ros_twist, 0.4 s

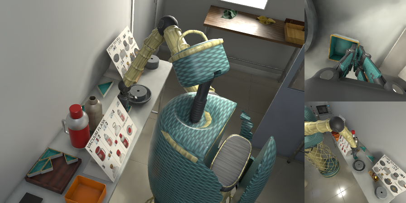R 652 -365 34, 0 0 -100, -32 95 0, 3. Base. Camera -134 685 1388, 35 -64 -69, -83 -55 9

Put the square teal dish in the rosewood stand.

twist: {linear: {x: 0.001, y: 0.000, z: 0.129}, angular: {x: 0.00, y: 0.00, z: 0.00}}
gripper: {position: 0.000}
cmd_vel: {linear: {x: 0.000, y: 0.000}, angular: {z: 0.000}}
